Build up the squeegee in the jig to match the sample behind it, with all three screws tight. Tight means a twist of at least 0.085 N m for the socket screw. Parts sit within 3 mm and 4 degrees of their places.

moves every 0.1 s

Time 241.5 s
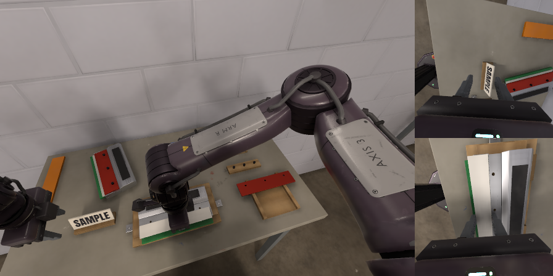C546 R480645301499600502472498596035e545542313 L401627292496599515472484595051e370554218

R502508500
R502506500500500500514
R502503499500500500506
hold
hold
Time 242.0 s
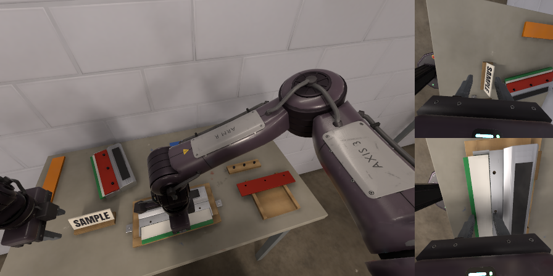C546 R480647301499600502472498596041e544543313 L401627292496599515472484595051e370554218

hold
hold
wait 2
R501489500
R503478500500500500522
R512471504
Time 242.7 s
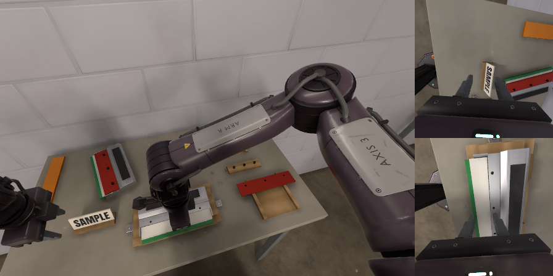C546 R481641302499600502472498596041e546541313 L401627292496599515472484595051e370554218

R523471509
R536481516e535483498
R546493521
R550499522
R550500522
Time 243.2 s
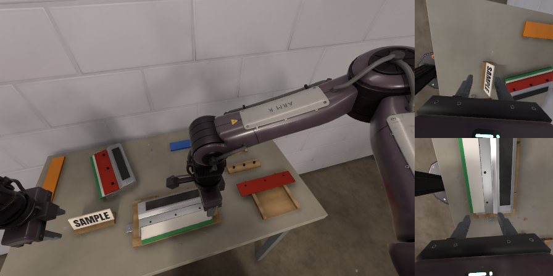C546 R502634312499600502472498596063e567534311 L401627292496599515472484595051e370554218

R549499521
R549499521500500499500e539496487
R549499522499500499500e536496485
R549499522e535499483
R549500522e534501482
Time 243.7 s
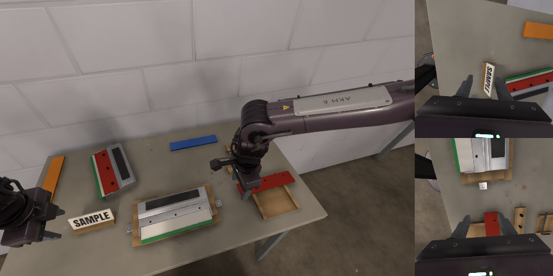C546 R529634325500600500472500596063e590532304 L400627292496599515472484595051e370554217

R549500522e530501482
R549500522e525501483
R548501522e520502485
R546507520e517508488
R540515518e514516492
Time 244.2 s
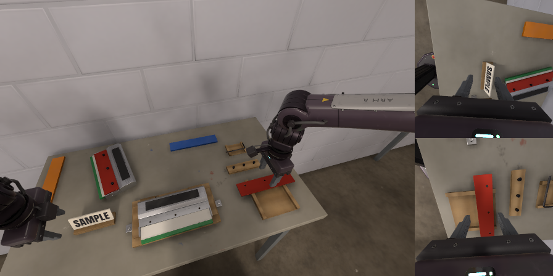C546 R554637337500600500472500596063e604534294 L400627292496599515472484595051e369554217

R525522510e506518499
R509523503
R501514499
R499504498
hold
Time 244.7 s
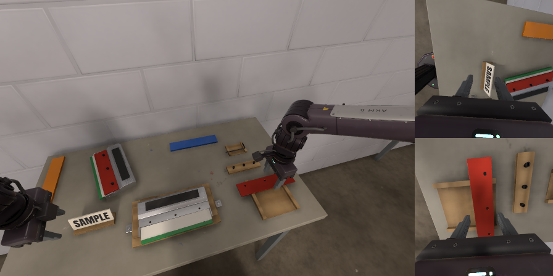C546 R558645339500600500472500596063e606540294 L400627292495599515472484595051e369554217

hold
R499506499499501500500
R499513500
R499513500e498513504
R500510499e501513501
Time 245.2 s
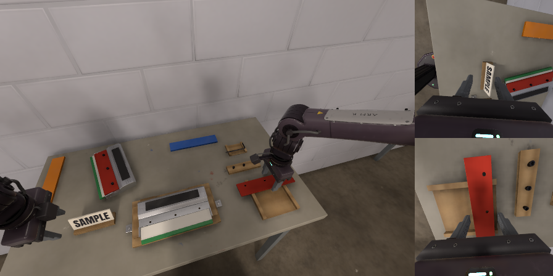C546 R557649339500600499472501596063e605543295 L400627292495599515472484595051e369554217

R501506498
hold
hold
R500499499500500500460
R501499499500500500460
R501499499501500500460
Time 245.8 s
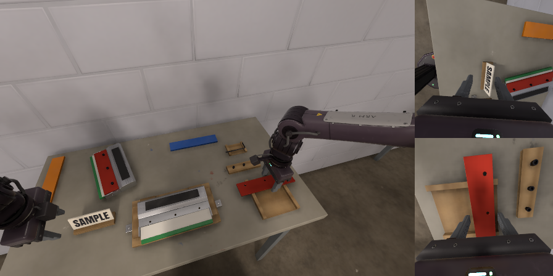C546 R558650339500600499473501596062e605545295 L400626292495599515472484595051e369554217

hold
R500500499500500500460
R500500499500500500490
R500500499500500500490
R500500499500500500490
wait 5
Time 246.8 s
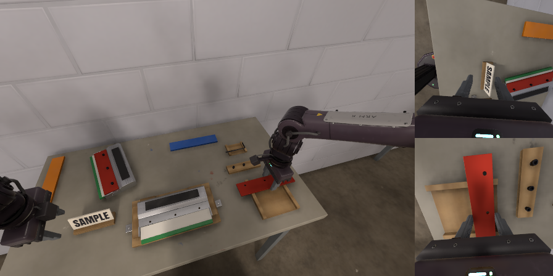C546 R558650339500600500473500596050e605545295 L400626292495599515472484595051e369554217

R501490499
R499480499
R491471496
R481468490501500500500
R468477485502500501500
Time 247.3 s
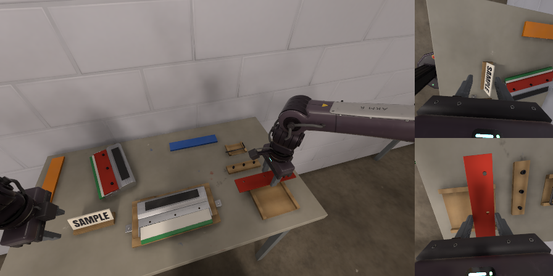C546 R553639337500600501473499596050e606541294 L400626292495599515472484595051e369554217

R458491481502500501500e483496514
R453498480502500501500e476497519
R452499480502499501500e472497520
R453500479502499501500
R454499479502500501500
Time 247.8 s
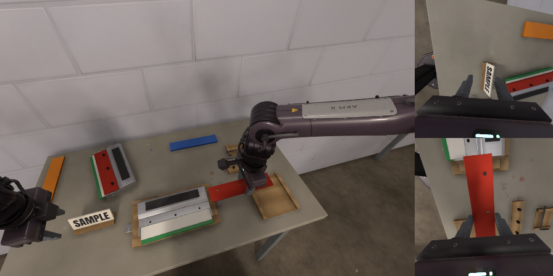C546 R529637327499600505472495596050e594539303 L400627292495599515472484595051e369554217

R454498479502500501500
R454499479503500501500
R454499479e459502516
R454499479502500502500e458502513
R454499480503500502500e455502510
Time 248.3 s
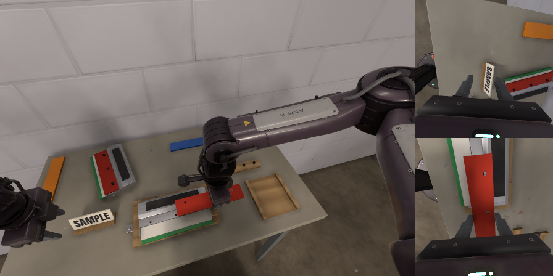C546 R503637316498600509473491596050e572541312 L400627292495599515472484595051e370554217

R455499480e452502507
R455499480502499501500
R457501480503499501500e451501500
R470508486502500501500e461495497
R485513493e479500498
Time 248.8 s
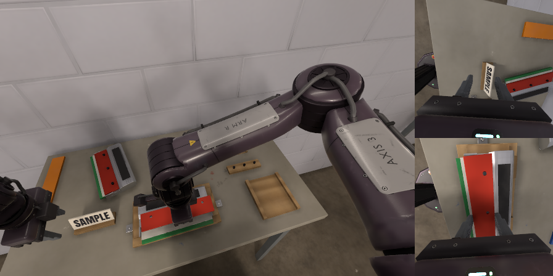C546 R480639306497599513472486595050e548540313 L401627292496599515472484595051e370554218

R496509497e493505500
Re498502500
hold
hold
hold
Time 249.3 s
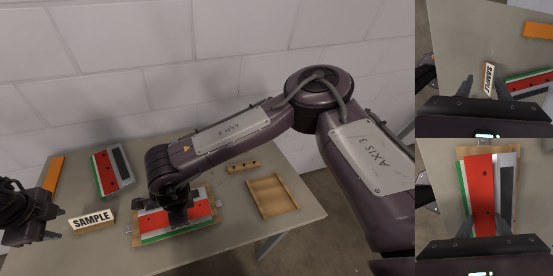C546 R478642305496599513472486595050e545541313 L401627292495599515472484595051e370554218

hold
R501503499
R501507499
R501507499
R501506499500500500515
